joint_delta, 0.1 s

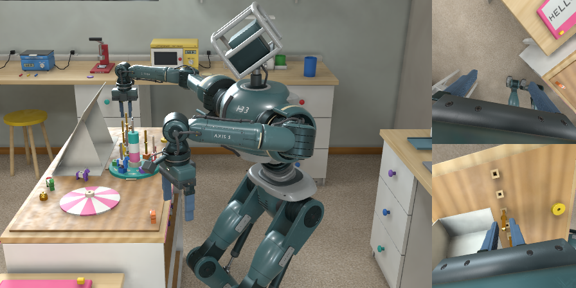R joints 93 103 -89 62 -92 94 -101, 217 -745 124, 0 0 -100, -87 50 0, 24. L joints 121 52 -110 82 108 -98 27, 500 344 255, 0 0 -100, 0 -100 0, 110. Torso joints 302. Base. Camera 1003 1372 887, -47 -80 -38, -86 51 0

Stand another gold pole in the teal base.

R499499497497504496496500 B500500500
